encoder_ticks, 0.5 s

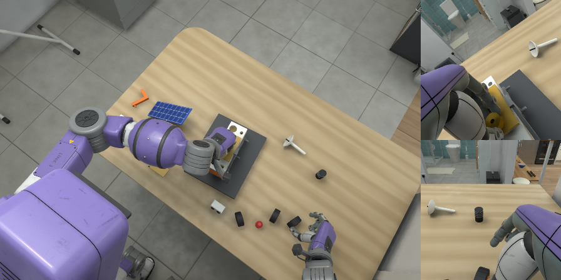R joints 88 83 -85 111 54 -28 78, 510 -319 86, 17 48 -86, 94 -34 0, 38, tips 15 11 125, 15 83 126, 6 43 74, -10 40 66. L joints 96 21 -78 101 37 -90 77, 546 -10 117, 0 -1 -100, -100 -4 0, 16, tips 14 -30 124, 24 -61 126, 6 -61 125, -10 -42 56. Torso joints 430. Base. Camera 271 -150 1058, 28 19 -94, 58 -82 0
3055,2994,1086,3312,2664,1733,2930,38,15,11,125,15,83,126,6,43,74,-10,40,66,3145,2282,1165,3198,2467,1024,2921,16,14,-30,124,24,-61,126,6,-61,125,-10,-42,56,430,0,0,2048

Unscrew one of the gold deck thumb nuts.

3055,2994,1087,3312,2665,1733,2929,38,15,11,125,15,83,126,6,43,74,-10,41,66,3154,2321,1159,3207,2515,1130,2775,21,15,-27,124,24,-64,126,6,-64,125,-10,-41,57,430,0,0,2048
